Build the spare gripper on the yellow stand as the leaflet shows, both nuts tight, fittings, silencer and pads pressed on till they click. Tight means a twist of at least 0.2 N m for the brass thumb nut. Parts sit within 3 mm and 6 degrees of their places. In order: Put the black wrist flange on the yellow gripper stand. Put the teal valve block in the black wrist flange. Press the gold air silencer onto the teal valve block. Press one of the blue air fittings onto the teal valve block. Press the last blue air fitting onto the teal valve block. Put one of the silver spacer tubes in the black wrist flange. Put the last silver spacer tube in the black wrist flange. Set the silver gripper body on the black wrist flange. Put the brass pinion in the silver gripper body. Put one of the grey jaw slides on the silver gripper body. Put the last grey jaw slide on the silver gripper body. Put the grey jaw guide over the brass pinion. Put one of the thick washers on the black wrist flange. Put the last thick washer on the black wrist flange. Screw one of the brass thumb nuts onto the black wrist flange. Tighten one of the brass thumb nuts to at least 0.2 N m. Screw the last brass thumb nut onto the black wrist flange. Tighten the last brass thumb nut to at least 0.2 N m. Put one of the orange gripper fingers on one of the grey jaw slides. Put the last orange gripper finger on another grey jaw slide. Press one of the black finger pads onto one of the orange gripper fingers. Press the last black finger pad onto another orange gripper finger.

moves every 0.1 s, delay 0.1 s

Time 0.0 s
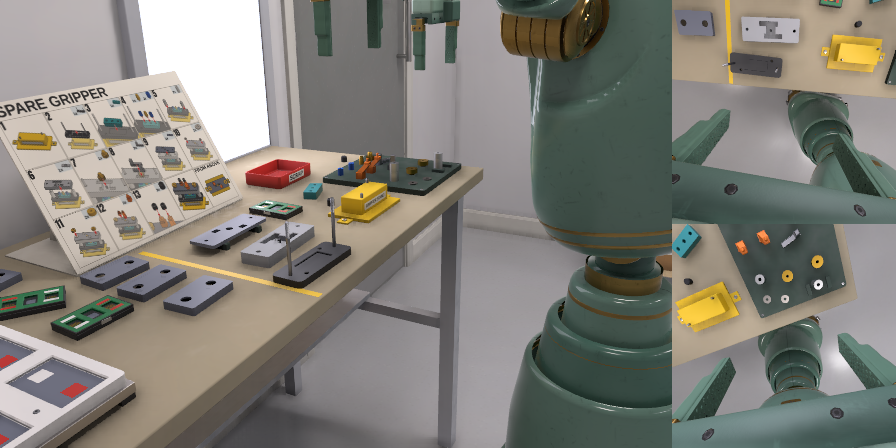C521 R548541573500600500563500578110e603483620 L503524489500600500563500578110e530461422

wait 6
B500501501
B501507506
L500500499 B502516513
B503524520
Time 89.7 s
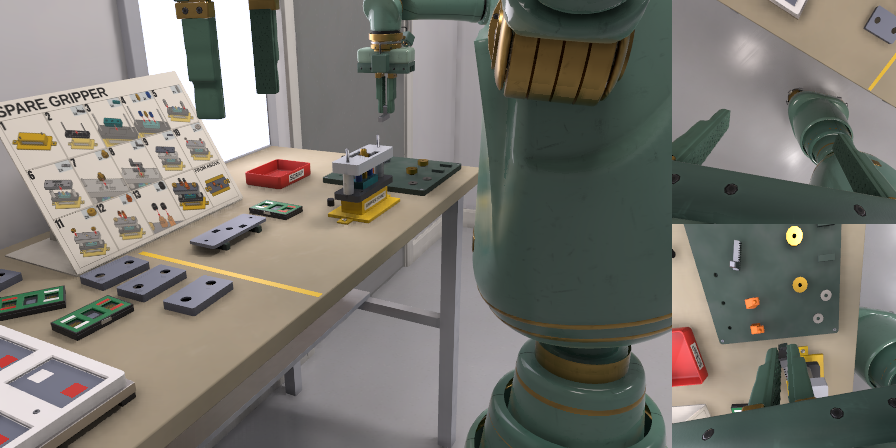C521 R522563575499600501591501458009e594514581 L477524383500600500526500596110e529461333

R487490449499504499500
R488496448499504499500
R488502451499504500500e472493504
R488508457499504501500e472493503
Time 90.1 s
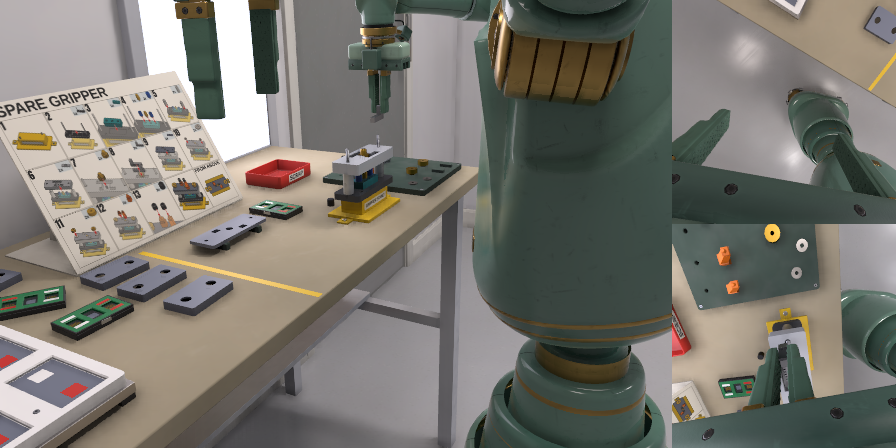C521 R517561554500600501588500452009e583512583 L477524383500600500526500596110e528461333

R492514468
R497519480499502500500
R499517490
R500513497
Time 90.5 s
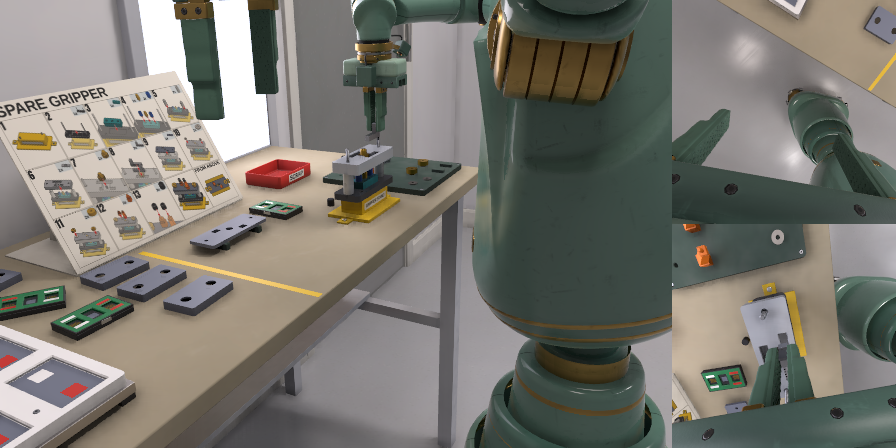C521 R515568544500600500586500449009e576512583 L477524383500600500526500596110e529461333

R500510501
R500509502
R500505501
hold
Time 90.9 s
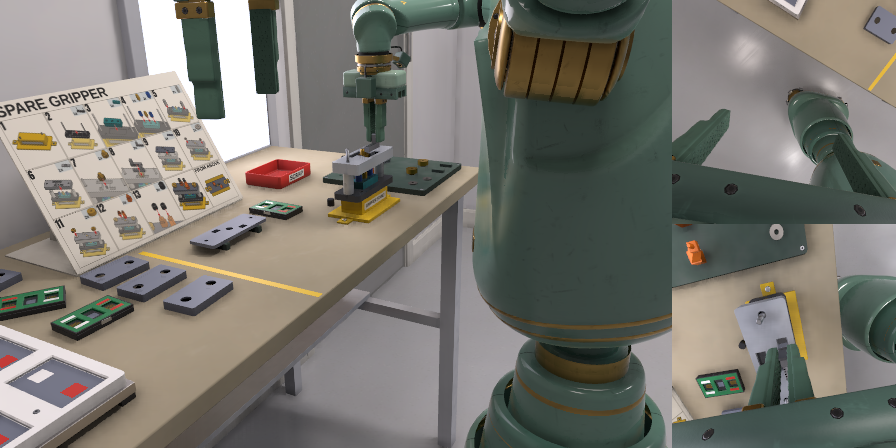C521 R515572544500600500586500449009e576513583 L477524383500600500526500596110e529461333

hold
R500500499
R500501499
R500502499
R500503500
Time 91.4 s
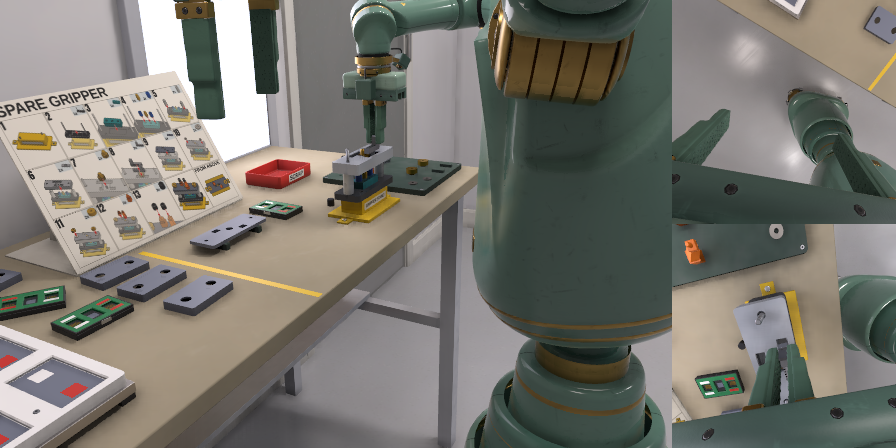C521 R515572544500600500586500450009e576513583 L477524383500600500526500596110e529461333

R501503500
R501503500
R501503500
R501503500
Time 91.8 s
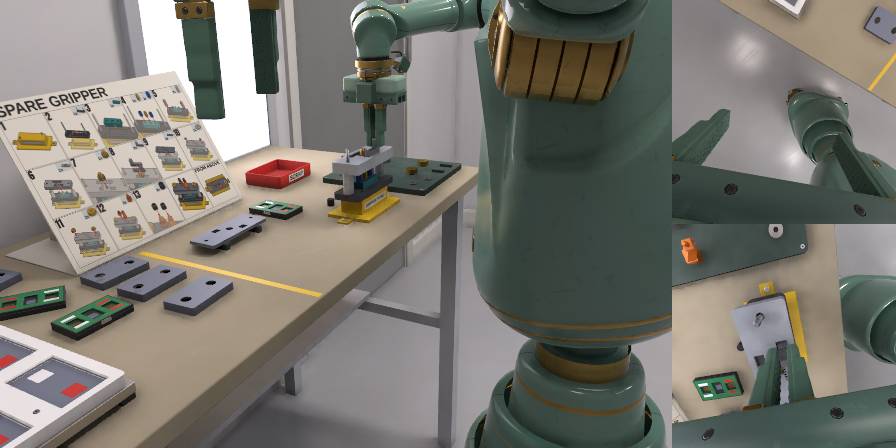C521 R515574544500600500586500449009e576513583 L477524383500600500526500596110e529461333

R501504500
R501504500
R500504500
R500503500
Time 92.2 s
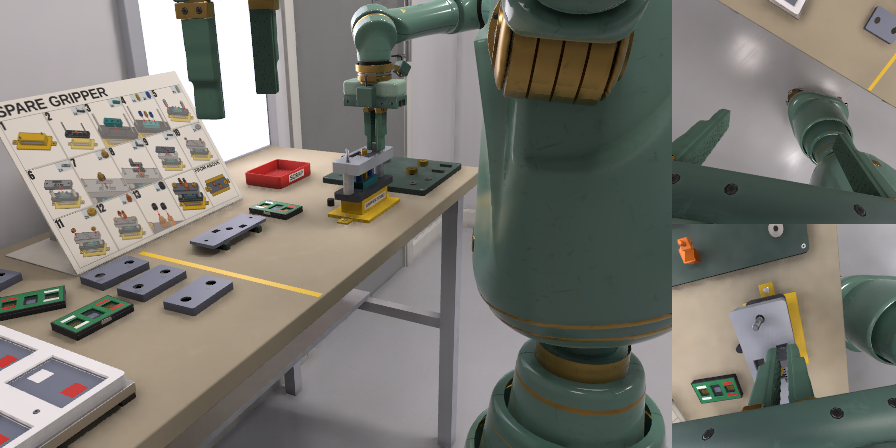C521 R515576544500600500586500450009e576514583 L477524383500600500526500596110e529461333

R500502499
hold
hold
R500500500
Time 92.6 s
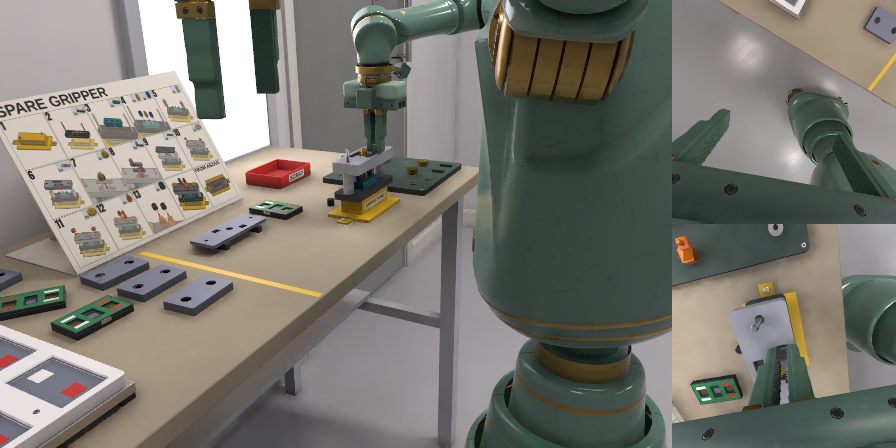C521 R515576544500600500586500449009e576514583 L477524383500600500526500596110e529461333

R500500500501500500514
R500500499501500500506
hold
hold
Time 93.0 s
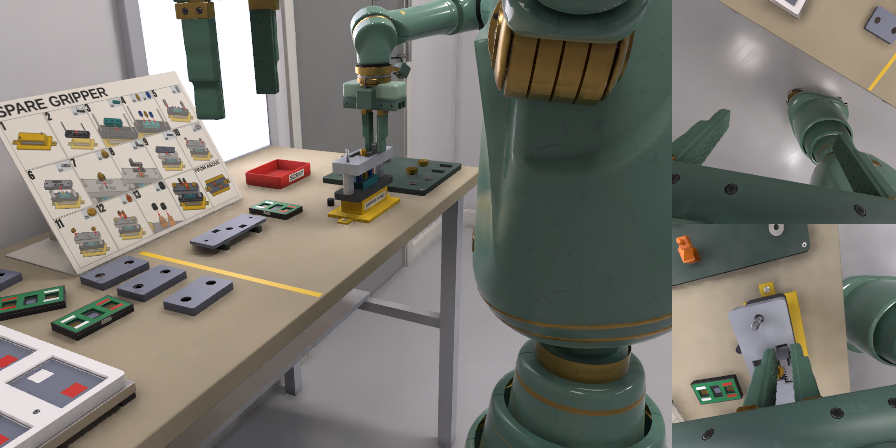C521 R515576544500600501586500450015e575514583 L477524383500600500526500596110e529461333

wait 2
R500491500
R500481501
R500476507500501500500
R502476516500502500500
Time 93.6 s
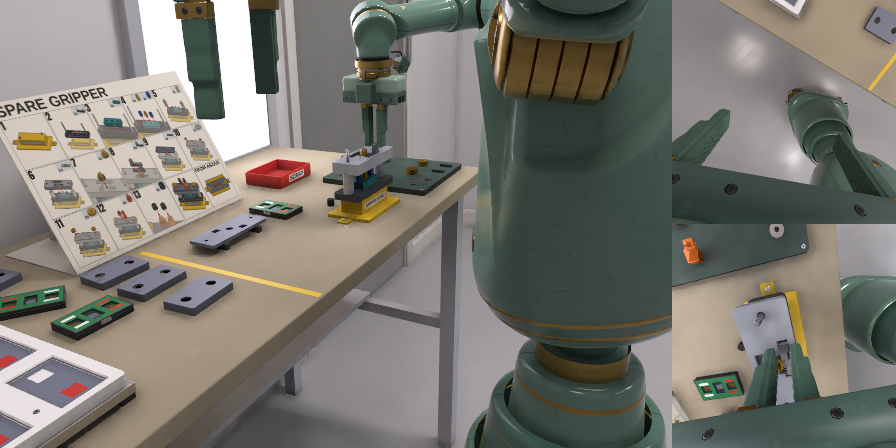C521 R515572544500600501586500449015e576513583 L477524383500600500526500596110e529461333

R504484530500504500500
R507495543500506500500
R508506549500507500500
R507512550500507500508
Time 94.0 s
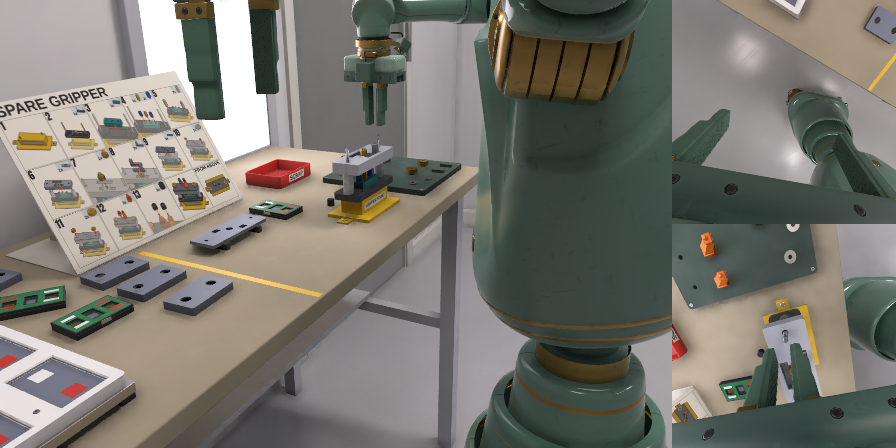C521 R516566560499600500582500443015e586513582 L477524383500600500526500596110e529461333

R506515551500506500500
R506516552501506500500
R507518551501505500500
R507519549501505500500
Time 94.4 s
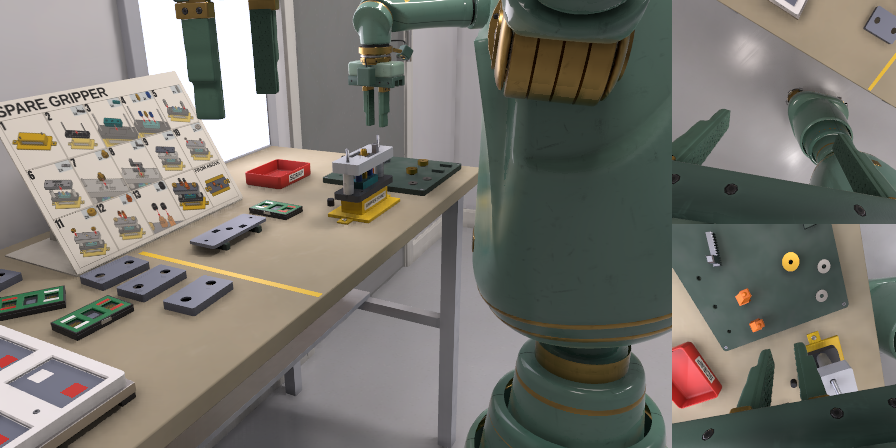C521 R518573582500600499577500436023e591514582 L477524383500600500526500596110e529461333

R507521548501506500500
R507523546501506500500
R507524542501506500500
R506522536501505500500
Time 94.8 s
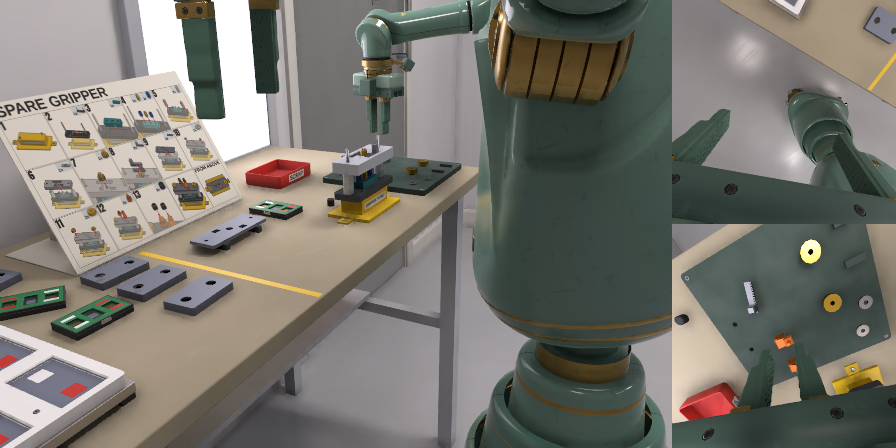C521 R521582603500600499571499429023e588515582 L477524383500600500526500596110e529461333

R503519523501503500500
R500516510
R499509503
hold
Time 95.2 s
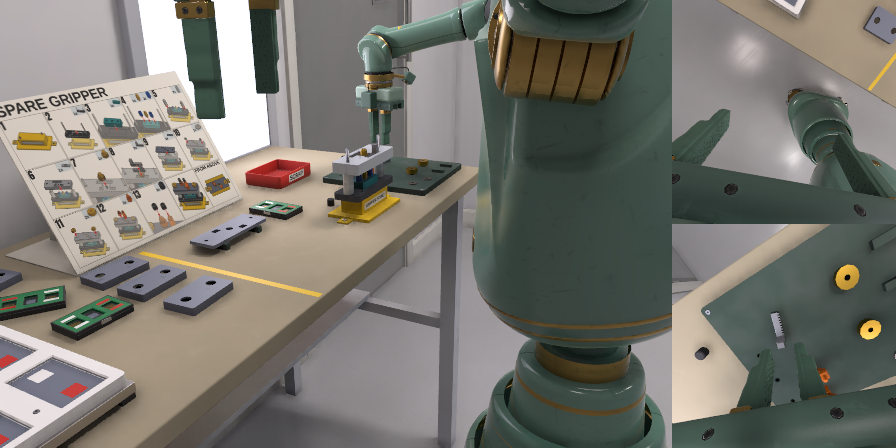C521 R521590611500600499568499427023e585516583 L477524383500600500526500596110e529461333

hold
R500507500
R499515501
R498517501
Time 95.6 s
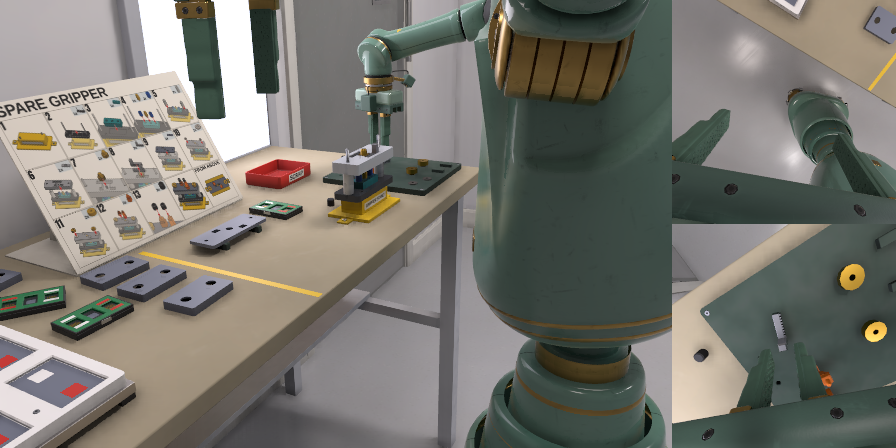C521 R521591611500600500568500427023e585517583 L477524383500600500526500596110e529461333

R498514500
R500510500
R500507500
hold
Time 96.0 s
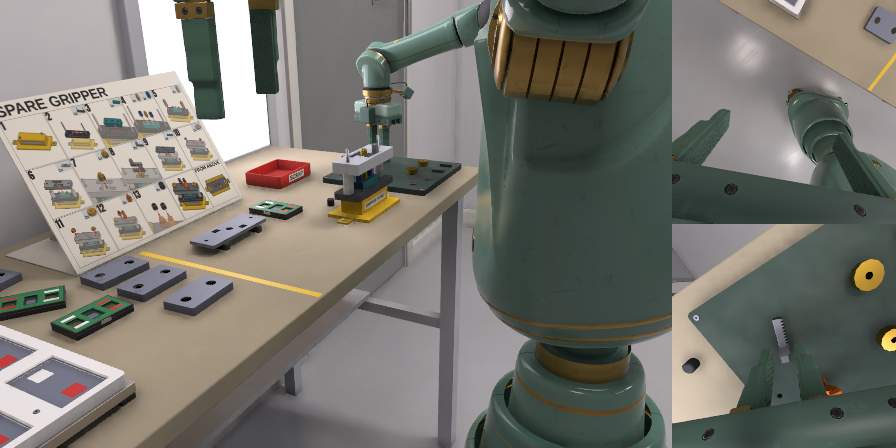C521 R521598612500600500568500426023e582518583 L477524383500600500526500596110e529461333

hold
hold
R500499499500500500477
hold
